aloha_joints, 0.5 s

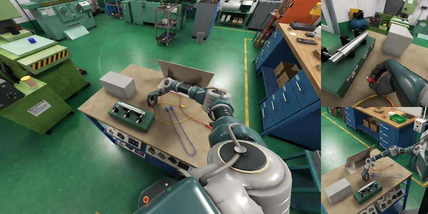R joints 52 47 -68 59 116 -52 -38, 594 -235 48, -24 34 -91, 82 57 0, 7, tips 16 35 123, 24 58 125, 5 57 124, -10 43 56, -22 42 51. Torso joints 821. Base. Head -30 52. Camera 119 -43 685, 53 -30 -79, -50 -87 0
[0.914, 0.821, -1.180, 1.028, 2.024, -0.913, -0.672, 0.07, 0.016, 0.035, 0.123, 0.024, 0.058, 0.125, 0.005, 0.057, 0.124, -0.010, 0.043, 0.056, -0.022, 0.042, 0.051, 0.821, 0.000, 0.000, 0.000, -0.522, 0.909]

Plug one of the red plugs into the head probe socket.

[0.929, 0.915, -1.274, 1.280, 1.792, -0.719, -0.476, 0.00, 0.018, 0.065, 0.109, 0.020, 0.041, 0.117, 0.005, 0.045, 0.118, -0.010, 0.043, 0.056, -0.021, 0.041, 0.052, 0.821, 0.000, 0.000, 0.000, -0.520, 0.908]
